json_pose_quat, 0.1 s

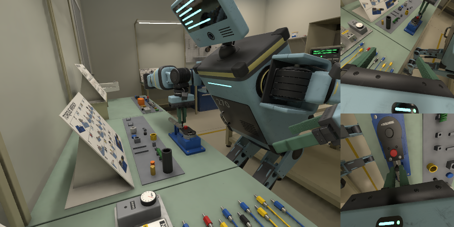R 329 -70 99, 0 0 -100, 100 1 0, 12. L 274 405 195, 34 -75 -58, -91 -41 0, 110. Base. Camera 631 651 368, -31 -91 -28, -94 34 -6
{"right": {"position": [0.329, -0.070, 0.099], "rotation": [0.001, 0.705, 0.709, 0.001], "gripper": 0.012}, "left": {"position": [0.274, 0.405, 0.195], "rotation": [0.249, 0.744, -0.484, 0.388], "gripper": 0.110}, "base": [0.000, 0.000, 0.000]}

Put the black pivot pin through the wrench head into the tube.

{"right": {"position": [0.329, -0.070, 0.096], "gripper": 0.000}, "left": {"position": [0.274, 0.406, 0.195]}, "base": [0.000, 0.000, 0.001]}
